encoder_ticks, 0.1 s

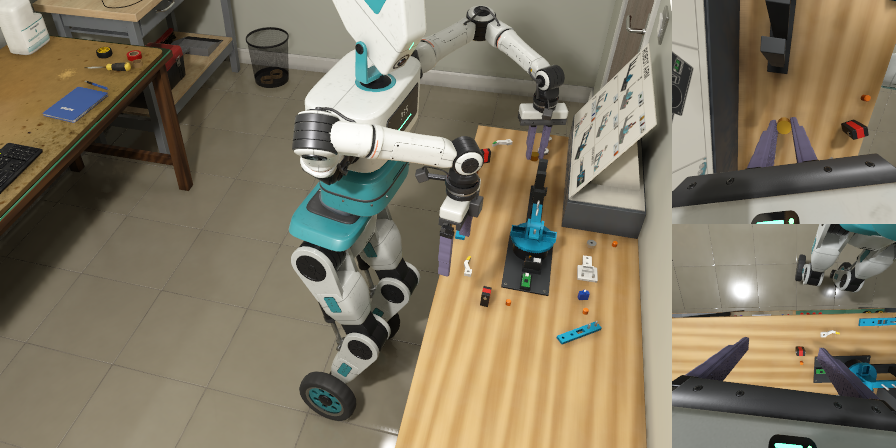R joints -19 139 25 113 -47 72 -145, 391 -283 1063, 0 0 -100, 0 100 0, 128. L joints 106 69 -113 106 -86 81 -30, 430 368 903, 0 0 -100, -91 -42 0, 25. Torso joints 355. Base. Camera 672 -1340 2110, -36 65 -67, 89 45 -4
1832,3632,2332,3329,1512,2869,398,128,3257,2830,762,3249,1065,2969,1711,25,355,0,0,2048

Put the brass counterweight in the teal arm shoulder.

1832,3631,2331,3329,1511,2869,398,128,3263,2829,766,3258,1068,2977,1721,0,355,0,0,2048
